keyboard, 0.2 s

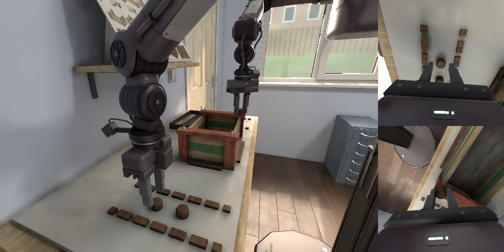R 202 187 682, 0 100 0, -97 0 -24, 26. L -85 271 316, 0 100 0, 37 0 93, 40. Camera 323, -1 34 94, 100 3 0

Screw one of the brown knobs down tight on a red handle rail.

R> e11 x26
